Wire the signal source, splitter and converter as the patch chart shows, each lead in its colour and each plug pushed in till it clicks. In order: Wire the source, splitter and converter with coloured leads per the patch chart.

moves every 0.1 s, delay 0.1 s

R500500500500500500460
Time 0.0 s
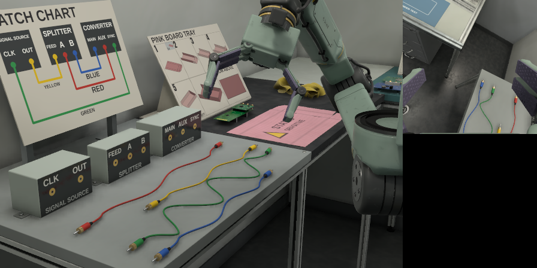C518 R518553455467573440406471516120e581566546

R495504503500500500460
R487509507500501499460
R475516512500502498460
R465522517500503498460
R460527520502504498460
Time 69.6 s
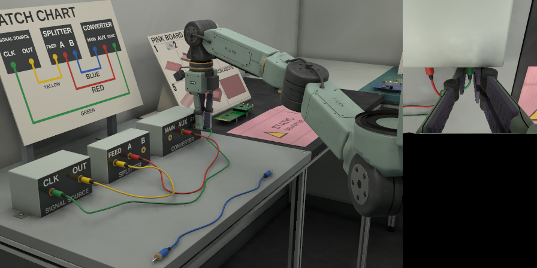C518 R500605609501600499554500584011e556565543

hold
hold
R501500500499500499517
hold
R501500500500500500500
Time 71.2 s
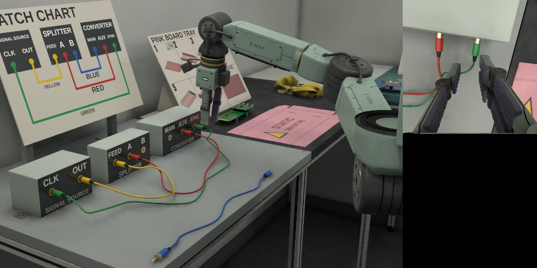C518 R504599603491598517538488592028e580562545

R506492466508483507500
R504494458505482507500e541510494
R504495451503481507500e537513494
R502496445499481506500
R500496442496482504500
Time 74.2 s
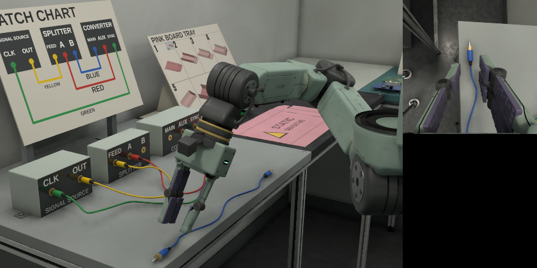C518 R491604462463590476418481554028e570566546

R490508494507500489500
R488510492509500486500
R490510494510500486500
R493509496509500486500e458488482
R494510496509500486500e457500484
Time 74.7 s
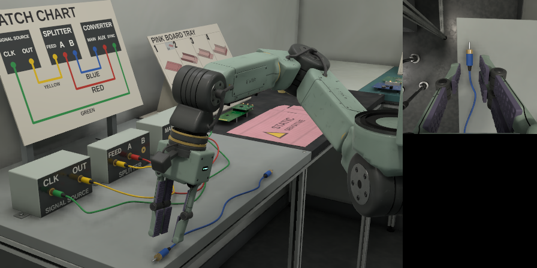C518 R486608459481597488415490552028e554556540

R496511497509500487500e461501484
R497511498508500488500
R499511499505500493500
R499511499
R500507500
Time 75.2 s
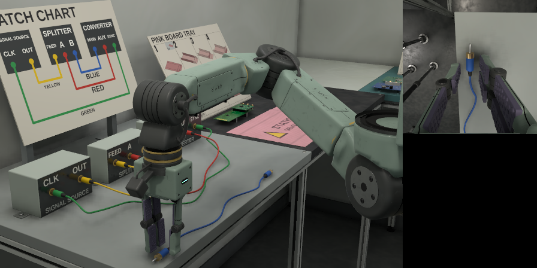C518 R484614458500600500414500552028e537555532

hold
hold
hold
R500500500500500500472
hold
hold
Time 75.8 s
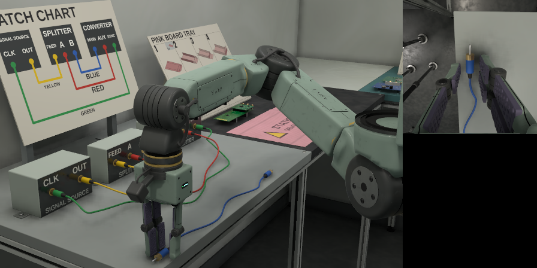C518 R484615458500600500414500552026e537555532

hold
hold
hold
hold
hold
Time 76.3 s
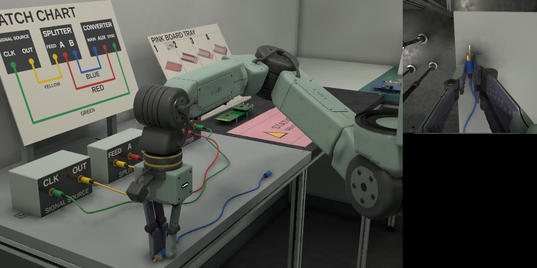C518 R484615458500600500414500552011e537555532

R500496501500501500500
R500488503500503501500
R500482507500507503500e510495503
R501480512500512506500e514503508
R502482517500515508500e520506512
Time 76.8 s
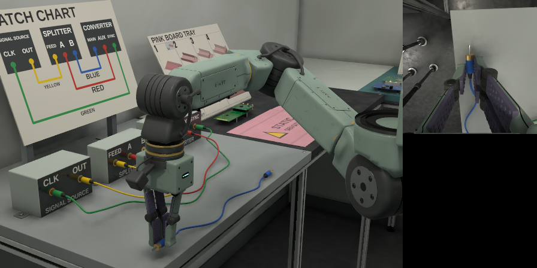C518 R484610460497600500418497558011e539554533

R502484521501516510500e527500512
R502487524501515512500
R502488526502514513500
R502490528502514513500
R502492530503514512500
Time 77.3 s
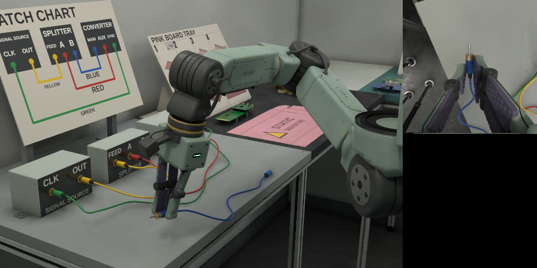C518 R486603472477597505438482577011e554554539

R502493534504514512500
R501494537504514512500
R501495541503515512500
R500496544502516511500
R500497549501517508500
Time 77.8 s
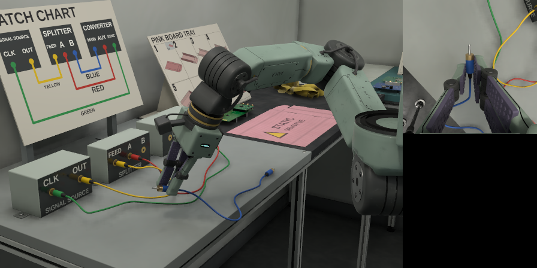C518 R486599491460590518465467588011e573555543

R499499554499517506500
R498501555497517505500
R498503556495518505500
R497505556495518505500
R496506554494517506500e519512500
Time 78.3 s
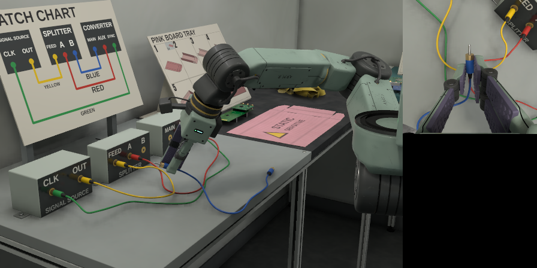C518 R485600518458587526498470595011e589561544

R495508552494516506500e516511500
R494509548493516506500e510512501
R492511545492517506500
R491512541492517507500
R489513534492516506500
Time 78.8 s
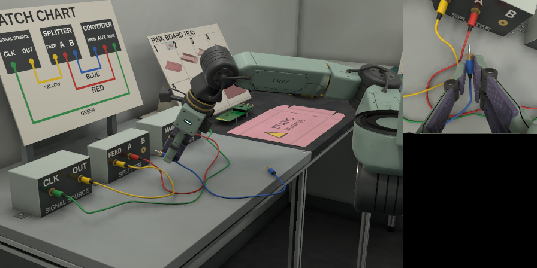C518 R482604544457586527528484595011e596568545

R488513529492516506500
R487513522493514505500
R489511514495511504500
R493507507496507503500
R496503502
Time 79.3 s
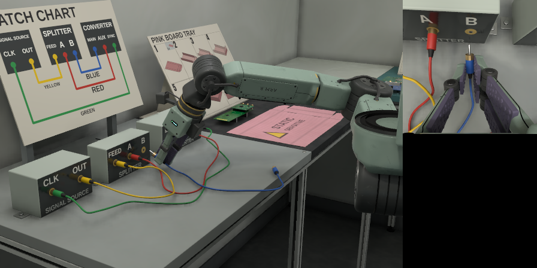C518 R477611556456586527551499586011e592574546

R499500500500501501500
hold
R500500500
hold
hold
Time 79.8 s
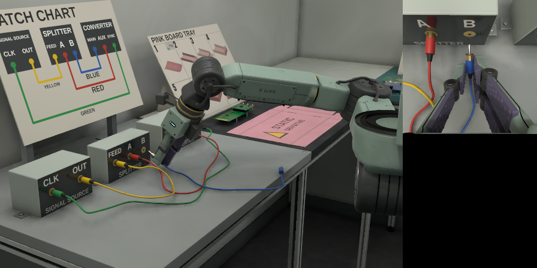C518 R476611556456585528553500585011e592575547

hold
hold
hold
hold
hold
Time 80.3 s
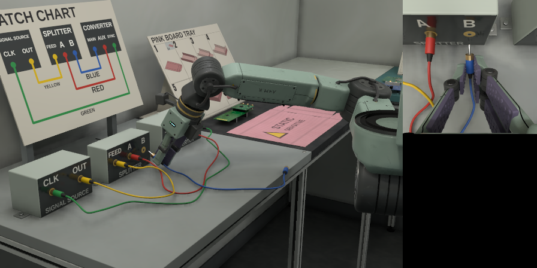C518 R476611556456585528552500585011e592575547

R499498501496501494500
R499495501492501488500
R497493501490501484500
R497493501489501483500
R496493502489501482500
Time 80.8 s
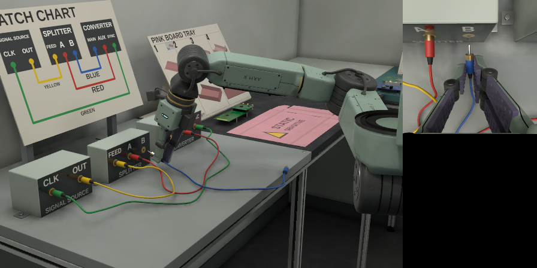C518 R475609556471594518554500584011e584570547

R496493502490501483500
R495494502490501483500
R496494502491501485500
R496496502494501490500
R497498502
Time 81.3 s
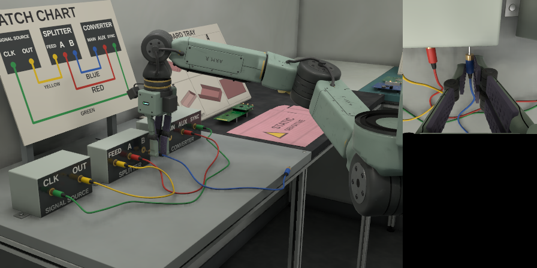C518 R473606557499600500555500583011e563564544

R496500503
R495500503
R493500504
R492501506
R491501506
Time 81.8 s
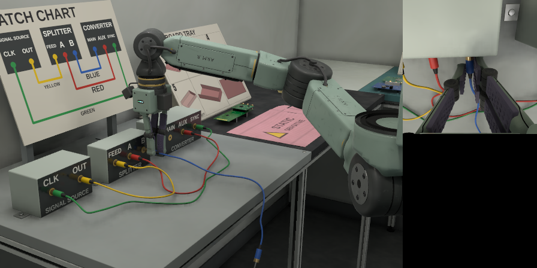C518 R471605559501600499556500583011e558563543

R491501506
hold
hold
R496500503
hold
